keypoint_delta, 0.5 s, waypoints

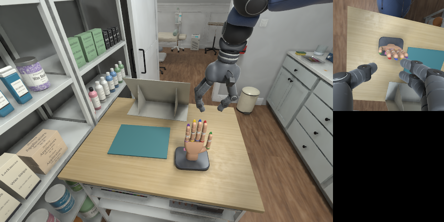R 172 348 480, -9 100 2, -100 -9 5, 50, tips 0 -37 177, 15 35 178, -15 36 178. Camera 1569, 0 61 79, 100 0 0

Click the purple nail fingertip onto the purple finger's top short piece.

R499514509472501534525499430t500500500i500500500m500500500
